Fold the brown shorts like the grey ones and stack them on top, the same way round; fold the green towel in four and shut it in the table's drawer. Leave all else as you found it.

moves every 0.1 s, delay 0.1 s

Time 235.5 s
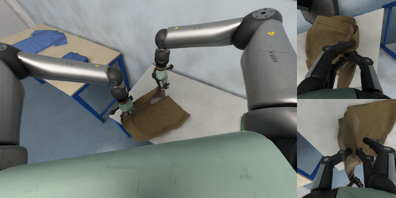C558 R519630365501600500557499418000t500504637i523549647m500517650r477549647e577531329 L467646322500600501434500575000t500503643i523507640m500487649r477509642e404540308 E492558

R496499513 L496499512e500497500 B485499498
R496499512 L496500512e500500500 B486499499
R496499511 L497499511e502499501 B487500499
R496499509 L496499509e500500500 B489500498
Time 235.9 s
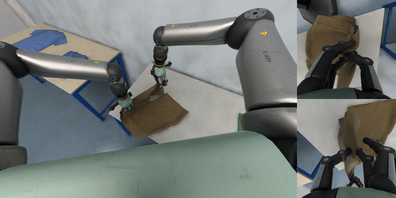C558 R517630371500600500558500418000t500504637i523549647m500517650r477549647e574531331 L466646327500600500433500575000t500503643i523507640m500487649r477509642e403539308 E492558

R496498509 L496499509 B490500498
R497499508 L497500507 B491499499
R498498507e488499502 L499498506 B492499499
R499499504e490497501 L499499504 B494500499
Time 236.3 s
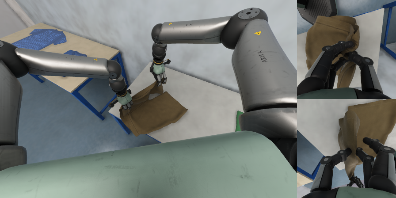C558 R515630375500600500558500418000t500504637i523549647m500517650r477549647e570531331 L464645331500600500433500575000t500503643i523507640m500487649r477509642e404538308 E492558

R499499503e492499501 L499499503 B495500500
Re493503501 L498500501
R499499500 L499500501500499500500
R500499500500499500500
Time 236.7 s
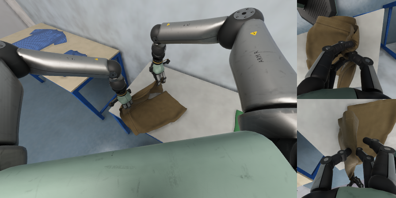C558 R515630377500600500558500418000t500504637i523549647m500517650r477549647e568531331 L464646333500600500433500574000t500503643i523507640m500487649r477509642e404539308 E492558

hold
hold
hold
hold
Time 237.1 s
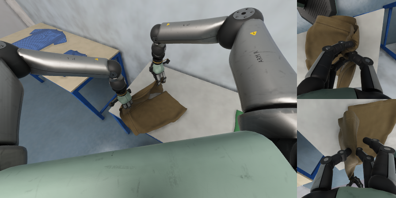C558 R515630377500600500559500419000t500504637i523549647m500517650r477549647e568531331 L464646332500600500433500574000t500503643i523507640m500487649r477509642e404539308 E492558

hold
hold
hold
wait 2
R504499494 L502499496
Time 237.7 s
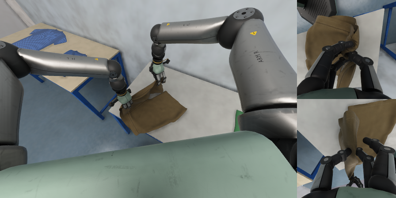C558 R515630377500600500559500419000t500504637i523549647m500517650r477549647e568531331 L464646332500600500433500574000t500503643i523507640m500487649r477509642e404539308 E492558

R508499490 L505499494
R510500489 L507500493
R511501487 L507500492
R512502486 L507500491
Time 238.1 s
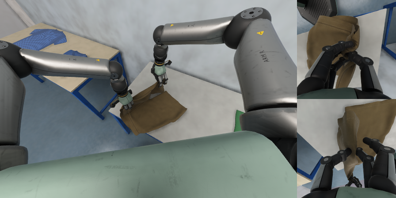C558 R519631372500600500559500419000t500504637i523549647m500517650r477549647e574531330 L466646330500600500433500574000t500503643i523507640m500487649r477509642e405539308 E492558

R513502485 L508501490
R513503484 L508502490
R514504483 L509502489500501500500
R515505482 L510502489
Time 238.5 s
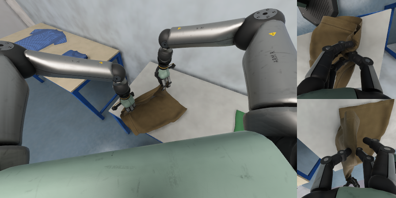C558 R524632366500600500559500419000t500504637i523549647m500517650r477549647e582531328 L470647326500600500433500575000t500503643i523507640m500487649r477509642e407541309 E492558

R516506481 L510503488
R516507481 L510504488
R516508481 L510504487
R516510480 L510506486
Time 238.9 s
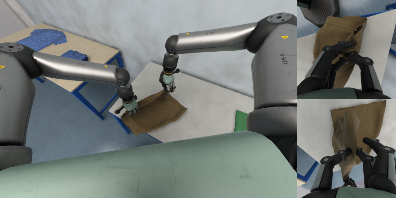C558 R531636358500600500559500419000t500504637i523549647m500517650r477549647e591533326 L474649321500600500434500575000t500503643i523507640m500487649r477509642e410543311 E492558

R516512480 L511507486
R516515480 L511509486
R516517479 L510510486
R516517480e513507494 L510511486
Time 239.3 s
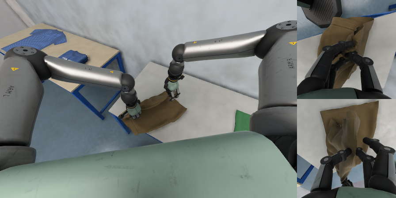C558 R538642349500600500558500419000t500504637i523549647m500517650r477549647e598536323 L479653316500600500434500575000t500503643i523507640m500487649r477509642e415547313 E492558

R515517481 L510511486e511509503
R514517481 L509511487e512508503
R514518481 L509511488
R515518482 L508511488
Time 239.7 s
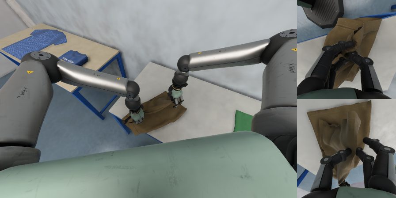C558 R545651341500600500558500419000t500504637i523549647m500517650r477549647e604540320 L484659310500600500434500575000t500503643i523507640m500487649r477509642e420551314 E492558

R513516485 L507509490
R512517485 L507510490
R512516485 L506510490
R511515486 L505510491
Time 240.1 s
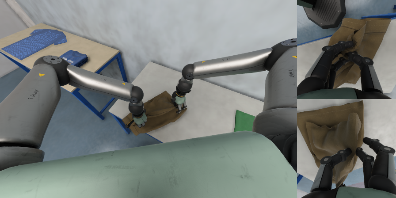C558 R551659335500600500558500419000t500504637i523549647m500517650r477549647e609545316 L487663306500600500434500575000t500503643i523508640m500487649r477509642e424555314 E492558

R510515488 L505509492
R509515488e508512494 L505508493
R508512490e507515493 L504507494
R508511491e508512493 L503507494
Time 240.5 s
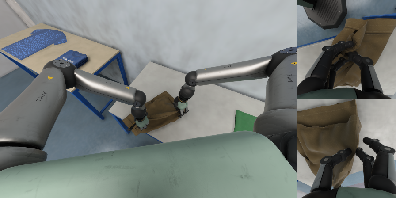C558 R555665331500600500558500419000t500504637i523549647m500517650r477549647e613550313 L489667304500600500434500575000t500503643i523508640m500487649r477509642e427559315 E492558

R506510492e504508496 L502506495
R503505495e502504498 L501503497
R501501498e499502500
Re499502500
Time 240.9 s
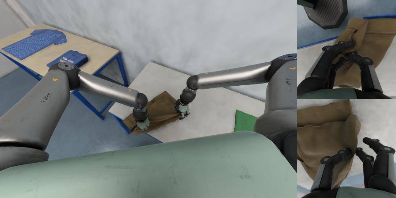C558 R557668329500600500558500419000t500504637i523549647m500517650r477549647e614552312 L491669303500600500434500575000t500503643i523508640m500487649r477508642e428561315 E492558

hold
hold
R497492503 L496496501
R494486507 L494493503
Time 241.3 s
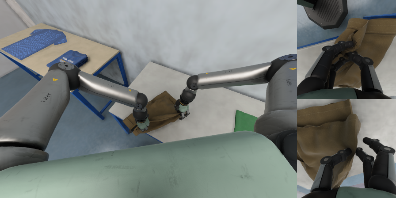C558 R556667329500600500558500419000t500504637i523549647m500517650r477549647e614552312 L490669303500600500434500575000t500503643i523508640m500487649r477508642e427560315 E492558

R492482510 L493490505
R490481511 L493489506
R489479513 L492489507
R489478515 L491488508
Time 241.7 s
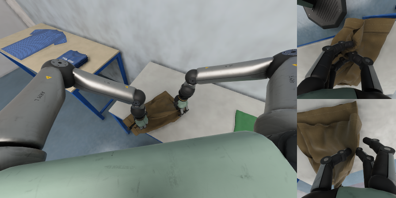C558 R553660334500600500558500419000t500504637i523549647m500517650r477549647e612548314 L488665306500600500434500575000t500503643i523508640m500487649r477508642e424557314 E492558

R487477516 L491487509
R485476517 L491487510499499500500
R484477518e483486511 L490488511
R484477520 L489488512e489488498
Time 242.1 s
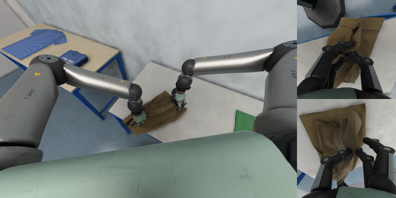C558 R547650342500600500558500419000t500504637i523549647m500517650r477549647e607543318 L484659311500600499433500574000t500503643i523508640m500487649r477509642e420552314 E492558

R483479520 L489488512e490487498
R482479521 L488488514e491487498
R483481521 L489489513
R482481522 L489488514
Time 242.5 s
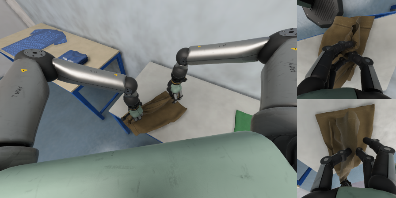C558 R541642351500600500558500419000t500504637i523549647m500517650r477549647e601539321 L480655316500600499433500574000t500503643i523508640m500487649r477509642e417548313 E492558

R482483522 L489490514
R482484522 L488491514
R482486520 L489491514
R483487519 L491491513
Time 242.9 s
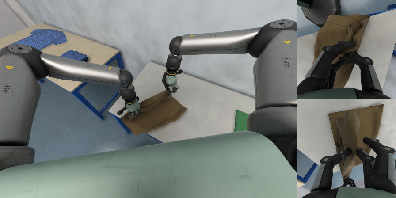C558 R532635362500600500559500419000t500504637i523549647m500517650r477549647e590535326 L475650324500600499433501574000t500503643i523508640m500487649r477509642e412543311 E492558

R485489518 L491493512
R486490516e477490506 L492494511
R488492514e476487505 L493495509
R490494512 L494496508
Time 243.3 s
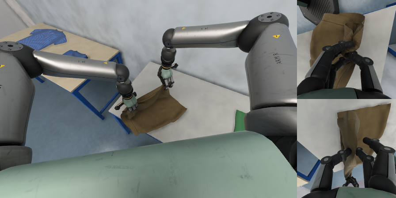C558 R526631370500600500559500419000t500504637i523549647m500517651r477549647e581531328 L472648329500600499433501574000t500503643i523508640m500487649r477509642e410541310 E492558

R494496506 L497497504
hold
hold
L500499499
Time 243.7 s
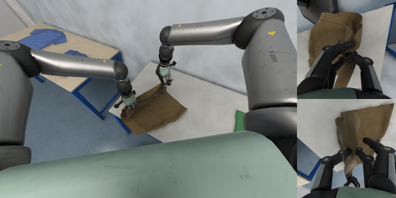C558 R525631372500600500559500419000t500504637i523549647m500517651r477549647e579530329 L471647330500600499433501574000t500503643i523508640m500487649r477509642e409541310 E492558

hold
R500499499
hold
L499499499
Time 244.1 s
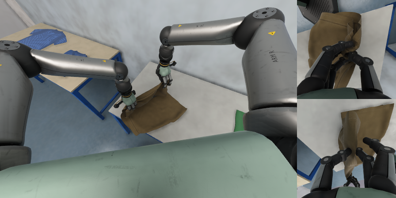C558 R525631372500600500559500419000t500504637i523549647m500517651r477549647e579530329 L471647330500600499433501574000t500503643i523508640m500487649r477509642e409541310 E492558

hold
hold
hold
hold
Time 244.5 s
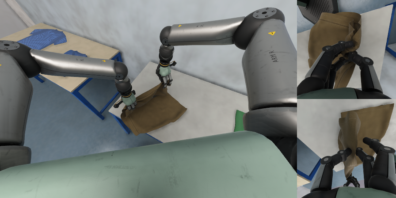C558 R525631372500600500559500419000t500504637i523549647m500517651r477549647e579530329 L470647331500600499433501574000t500503643i523508640m500487649r477509642e409541310 E492558

hold
hold
hold
hold
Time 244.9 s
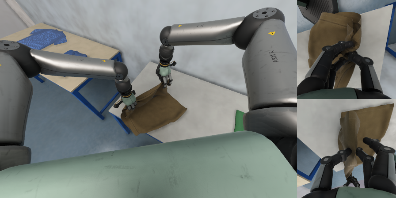C558 R525631372500600500559500419000t500504637i523549647m500517651r477549647e579530329 L470647331500600499433501574000t500503643i523508640m500487649r477509642e409541310 E492558

hold
hold
hold
hold
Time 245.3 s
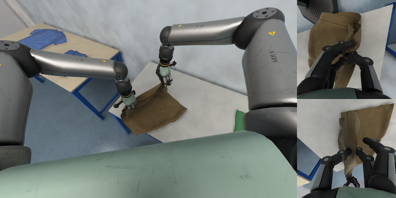C558 R525631372500600500559500419000t500504637i523549647m500517651r477549647e579530329 L471647331500600499433501574000t500503643i523508640m500487649r477509642e409541310 E492558

hold
hold
hold
R497498503 L498499501
R494498507 L496499504
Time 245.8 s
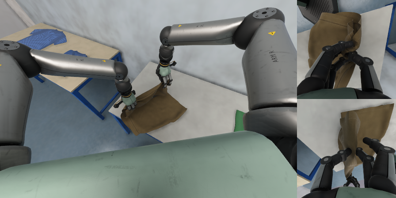C558 R525631372500600500559500419000t500504637i523549647m500517651r477549647e579530329 L471647331500600499433501574000t500503643i523508640m500487649r477509642e409541310 E492558

R492498508 L495500506
R492498509 L495500506
R493497509 L496499505
R494497508 L497499504501501500500
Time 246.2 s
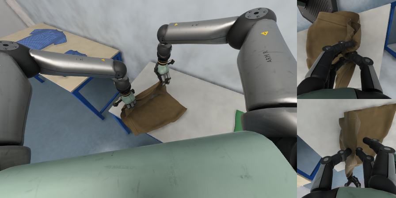C558 R521630377500600500559500419000t500504637i523549647m500517651r477549647e573531330 L469648333500600499433501574000t500503643i523508640m500487649r477509642e408541310 E492558

R495498508 L497499504
R495498507 L497499504
R496498506 L497499504
R497499505 L498499503
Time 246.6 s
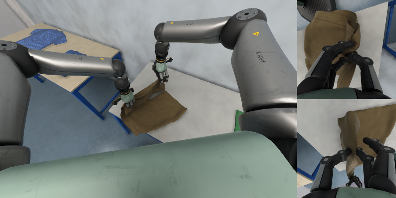C558 R519630380500600500559500419000t500504637i523549647m500517651r477549647e568531331 L467648336500600500434500575000t500503643i523508640m500487649r477509642e408540310 E492558

R498499503 L499499501
R499499501 L499499500
R501500499 L500500499
R503503496 L502500497
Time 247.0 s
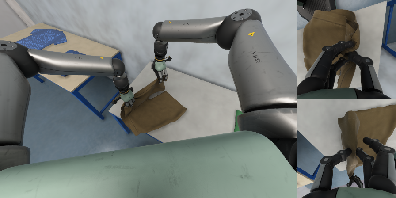C558 R518630382500600500559500419000t500504637i523549647m500517651r477549647e567532331 L467648337500600500434500575000t500503643i523508640m500487649r477509642e408540310 E492558

R506506494 L503502496
R508509492 L505503495
R510511490 L506504494
R511511489 L506504493
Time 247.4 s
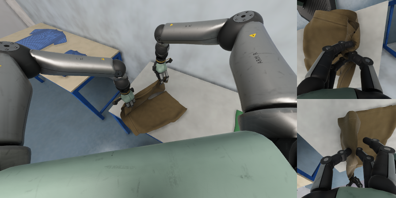C558 R521633380500600500559500419000t500504637i523549647m500517651r477549647e572533331 L469649335500600500434500575000t500503643i523508640m500487649r477509642e409542310 E492558

R512510488 L506504492
R512509486 L507504491
R514508484 L508504490
R515508481 L510504489
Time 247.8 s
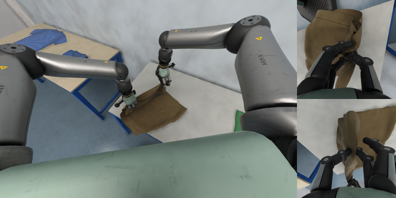C558 R526638375500600500559500419000t500504637i523549647m500517651r477549647e579535330 L471651332500600500434500575000t500503643i523508640m500487649r477509642e411544311 E492558

R517509479 L511504488
R517509479 L511505487e509504504
R517509479 L510506487e510502504
R517509479 L510506487e509505503
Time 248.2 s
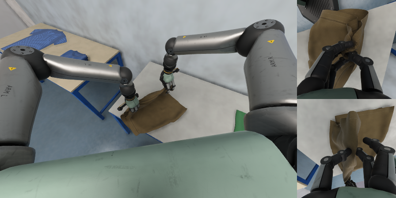C558 R533642366500600500559500419000t500504637i523549647m500517651r477549647e589537327 L476654328500600500434500575000t500503643i523508640m500487649r477509642e414545312 E492558

R515510481 L509506488
R514511482 L509507489
R514512482 L508508490
R514513482 L508509489
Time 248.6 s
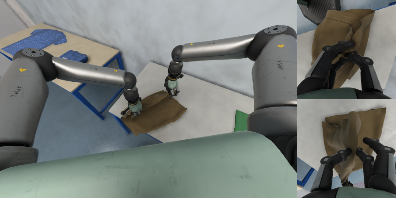C558 R540648358500600500558500419000t500504637i523549647m500517651r477549647e596540324 L480657323500600500434500575000t500503643i523508640m500487649r477509642e418549313 E492558

R514514483e510505495 L508509489
R513514484500500499500 L507510490
R511514485 L506510490
R511514486 L505510491
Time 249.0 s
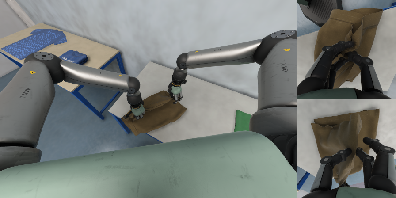C558 R546654351500600500558500419000t500504637i523549647m500517651r477549647e601542321 L484661319500600500434500575000t500503643i523508640m500487649r477509642e421552314 E492558

R510514488 L505509492
R508514489 L504509493
R506513490 L503509494
R505512491 L502508494
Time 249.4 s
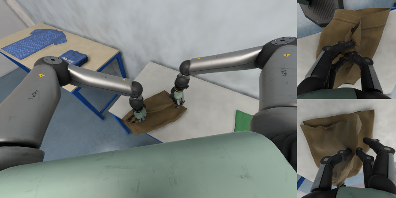C558 R550660347500600500558500419000t500504637i523549647m500517651r477549647e604545320 L486666316500600500434500575000t500503643i523508640m500487649r477509642e423556314 E492558

R505512492 L502508494
R505511493 L503507495
R505511493e505513496 L502507496
R504510494e505513496 L502506496
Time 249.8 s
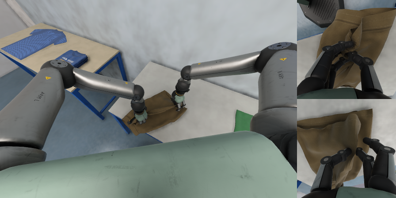C558 R552666344500600500558500419000t500504637i523549647m500517651r477549647e606549318 L488669314500600500434500575000t500503643i523508640m500487649r477509642e425559314 E492558

R503510494e502510498 L502506496
R502509495e500509499 L501506496
R502508496e501505499 L500505497
R502508496 L500505497
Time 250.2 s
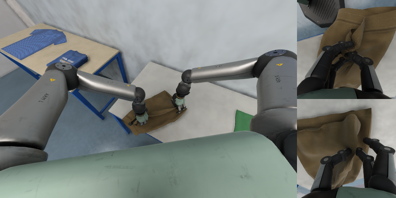C558 R554671342500600500558500419000t500504637i523549647m500517651r477549647e607553317 L489673313500600500434500575000t500503643i523508640m500487649r477509642e426561314 E492558

R501507497 L500505497
R501506497 L500504497
hold
hold
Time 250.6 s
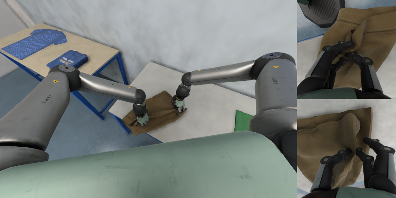C558 R554675341500600500558500419000t500504637i523549647m500517651r477549647e607555317 L489675312500600500434500575000t500503643i523508640m500487649r477509642e427563314 E492558

R500499499
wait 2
R500499499502500502500 L499499499503500502500
R500498498504500503500 L500498498505500503500
R501497497506500504500 L501498497506500504500
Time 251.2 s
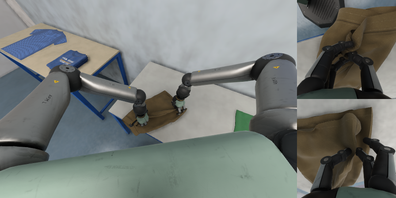C558 R555675341499600502558502419000t500504637i523549647m500517651r477549647e609555316 L489675312498600503434497575000t500503643i523508640m500487649r477509642e429563314 E492558

R501497497508500505500 L501498496507500505500
R500498497509500506500 L500498496509500506500
R500498496510500507500 L500498497510500507500e528499502
R501498496510499507500 L500498496510500507500
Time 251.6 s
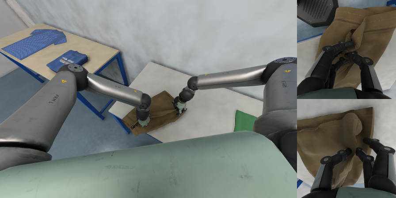C558 R555674340491599514557517420000t500504637i523549647m500517650r477549647e618555308 L489674312491598515435483574000t500503643i523508640m500487649r477509642e439562315 E492558

R501498496510499507500e524506475 L500497496510501507500
R500498496511500507500e525510471 L500498496510501508500
R501497497511500507500 L501498496510500508500
R501497497511500507500 L500498496510500507500e538500495
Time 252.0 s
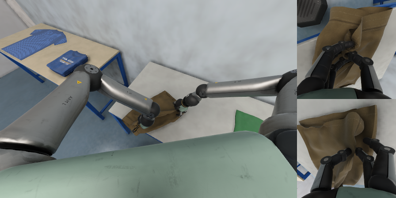C558 R555674339481594529555534424000t500504637i523549647m500517651r477549647e627559297 L490673311480593529439465571000t500503643i523508640m500487649r477509642e453564314 E492558

R500497497510500507500 L500498497510500506500e540494494
R500497497509500507500 L500498497509500506500
R500498497509500506500 L500498497508500506500e531502491
R500498498508500505500 L499499498505500504500
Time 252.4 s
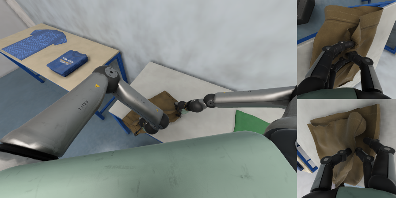C558 R555673339472587541551550429000t500504637i523549647m500517651r477549647e632560289 L490672311472586542443450565000t500503643i523508640m500487649r477509642e468563311 E492558

R500498498506500504500 L498499499503500502500
R499498499 Le505497499
R500499499502500501500
hold
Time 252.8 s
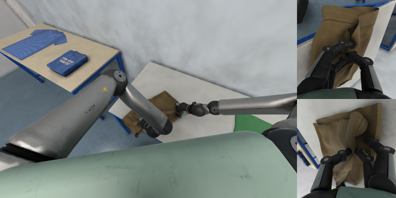C558 R555672339469582547548557433000t500504637i523549647m500517651r477549647e633561287 L489672311470584546445446563000t500503643i523508640m500486649r477509642e471563310 E492558

L500499499
hold
L499499499
R499499499t500495501i500477500m500490493r500477500 Lt500478486m500524490r500505497
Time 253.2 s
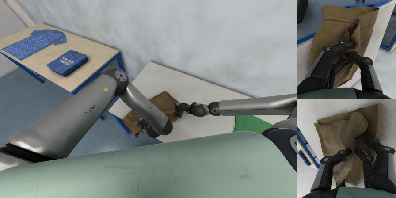C558 R555672339468582548548557433000t500504637i523549647m500517651r477549647e633561287 L490672311470584545445446563000t500503643i523508640m500486649r477509642e471563310 E492558

Rt500460508i500478500m500513495 Lt500492494i500489504m500511495r500492502
Rt500453507i500485499m500518493r500484499 Lt500522503i500468508m500486499r500471506
Rt500445503i500499499m500524494r500499499 Lt500540503i500454507m500475499r500451505
Rt500474501i500507500m500516500r500507500 Lt500543504i500459504m500467498r500456503
